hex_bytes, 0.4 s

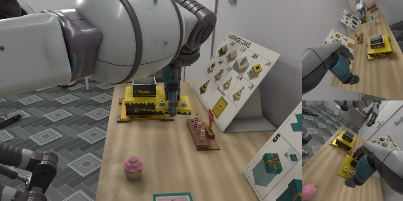R 57 290 661, 0 100 0, 3 0 100, 87, tips 22 4 153, 30 112 155, 6 112 155. L 56 234 1177, 0 100 0, -51 0 86, 68, tips 22 -14 153, 30 -102 155, 6 -102 154. Base. Camera 1239, 0 40 92, 100 0 0

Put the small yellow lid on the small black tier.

80080080080080080063B8008008008008008008008008008008008008008008006CB800800800800800800800800800800A6C800
